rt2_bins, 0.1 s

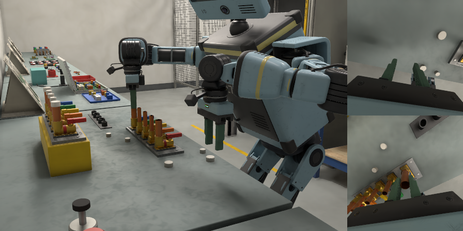R 483 -168 110, 0 0 -100, -33 -94 0, 21. L 406 316 90, 0 0 -100, 2 -100 0, 44. Base. Camera 877 1118 408, -39 -89 -25, -91 40 -1

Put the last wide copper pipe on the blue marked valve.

0 128 128 126 128 128 128 219 128 128 128 128 128 128 154 128 128 128
